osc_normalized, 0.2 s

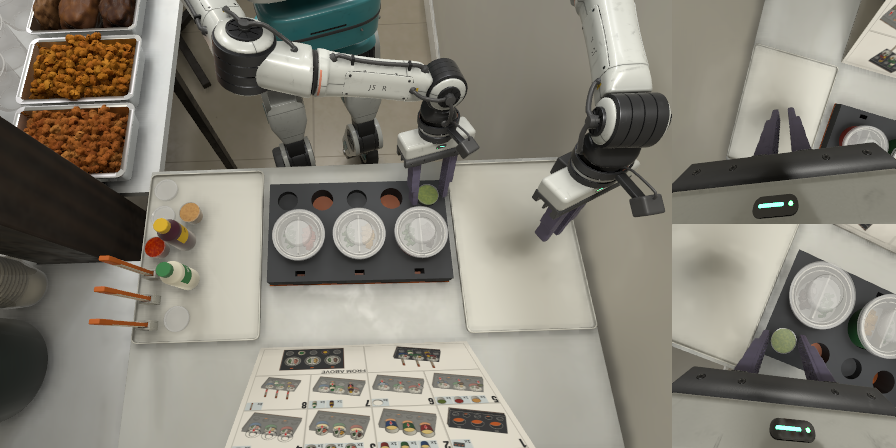R 535 95 70, 34 -1 -94, -2 -100 0, 55. L 694 240 167, 26 4 -97, 15 -99 0, 16. Camera 762 -165 807, -29 7 -96, 30 95 -2

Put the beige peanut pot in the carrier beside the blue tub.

[-0.032, -0.060, 0.135, 0.002, 0.007, -0.007, 0.15, 0.000, 0.000, 0.000, 0.000, 0.000, 0.000, 0.75]
